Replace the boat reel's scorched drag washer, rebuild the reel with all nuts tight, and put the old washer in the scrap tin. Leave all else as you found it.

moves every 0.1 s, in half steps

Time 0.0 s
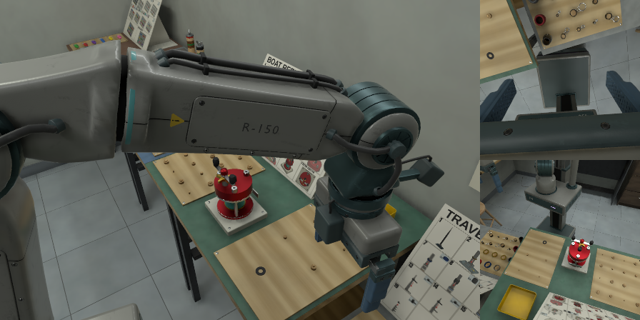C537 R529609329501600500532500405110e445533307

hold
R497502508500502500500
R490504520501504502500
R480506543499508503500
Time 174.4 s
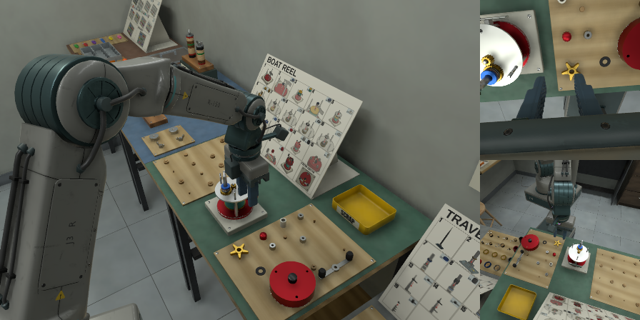C537 R495646409500600500551500414034e449548345

R447458585
R452466576
R458474566
R468486553
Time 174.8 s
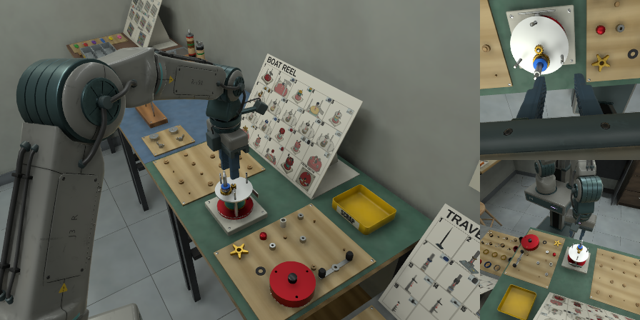C537 R485640424500600500551500414034e445551351

R473496541500500500500
R482510528
R490522516
R495538509
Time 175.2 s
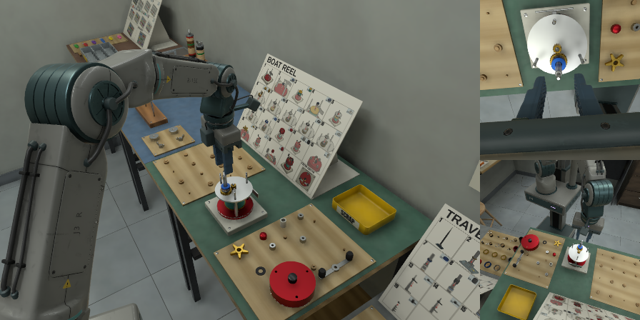C537 R482643430500600500551500414034e444554355

R496548502
R500546500
R502536499
R502528499
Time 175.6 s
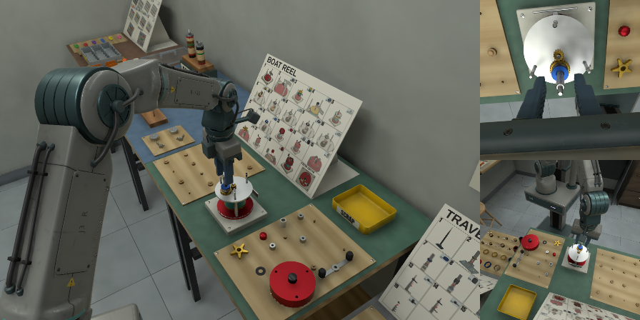C537 R482651430500600500551500414034e445557358

R499520498
R500510500
hold
hold
hold
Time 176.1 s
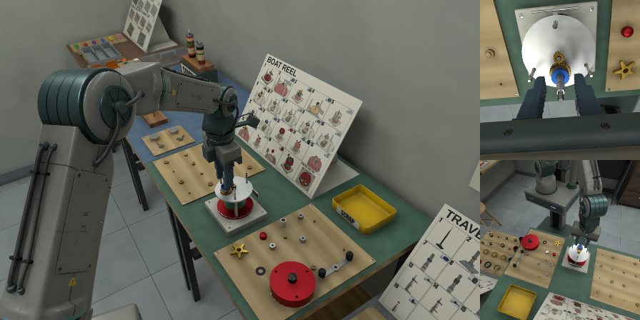C537 R482653430500600500551500414034e445557359

R501510497
R501520497
R500520500
R500514500
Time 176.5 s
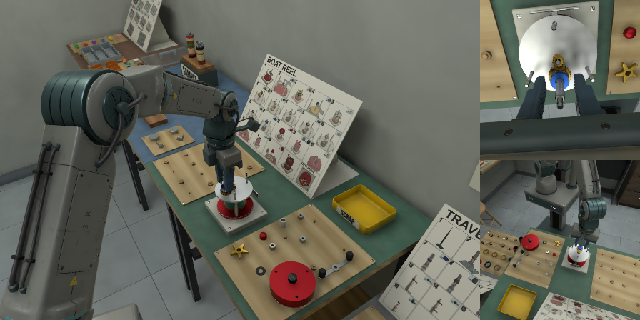C537 R482657430500600500551500414034e446558360

hold
hold
hold
R500498500500500500480
hold
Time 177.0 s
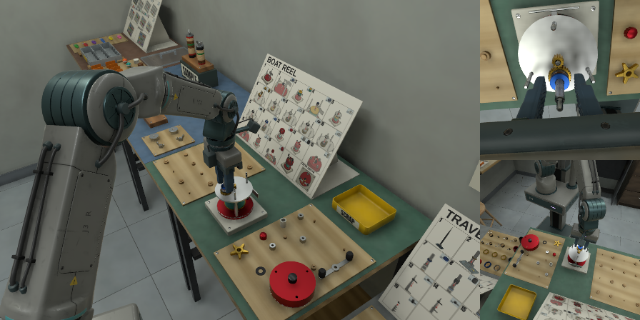C537 R482657430500600500551500414029e446558360

R500500500
hold
R500498500
R500492500
R500482500
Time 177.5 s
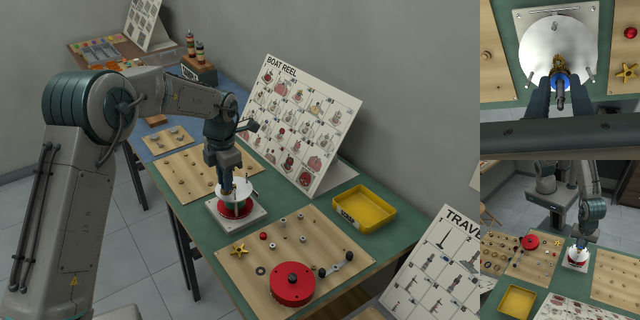C537 R482656430500600500551500414023e446558360

R500468500
R500456500
R500442500
R500436500e488484484
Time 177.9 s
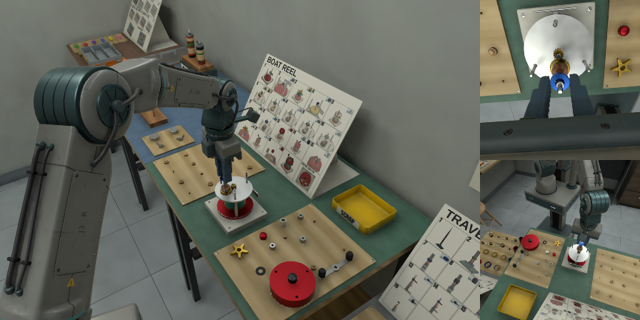C537 R482648430500600500551500414023e445556357

R499454498
hold
hold
hold
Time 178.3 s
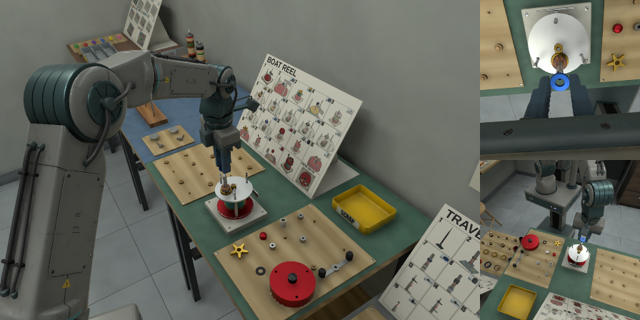C537 R482642430500600500551500414023e444554356

hold
R510492493
R521488483
R539494466
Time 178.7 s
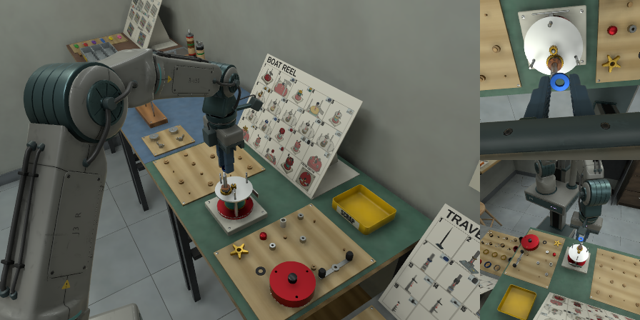C537 R484641428500600500552500414023e444554355

R553510453
R568530443
R573548439
R574560436
